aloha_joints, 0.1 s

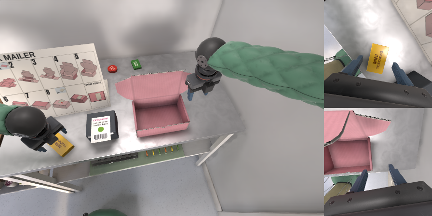R joints 92 79 -114 116 73 -69 21, 625 -523 203, 8 -7 -99, 34 -93 10, 60. L joints 57 34 -98 124 46 -95 147, 495 50 66, 12 17 -98, 81 -59 0, 83. Torso joints 910. Base. Camera 246 -338 689, 54 -7 -84, -3 -100 6
[0.998, 0.591, -1.703, 2.160, 0.800, -1.657, 2.571, 0.76, 1.613, 1.375, -1.993, 2.019, 1.282, -1.203, 0.361, 0.54, 0.910, 0.000, 0.000, 0.000]

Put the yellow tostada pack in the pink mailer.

[0.971, 0.587, -1.727, 2.118, 0.754, -1.613, 2.559, 0.76, 1.613, 1.375, -1.993, 2.019, 1.281, -1.203, 0.361, 0.54, 0.910, 0.000, 0.000, 0.000]
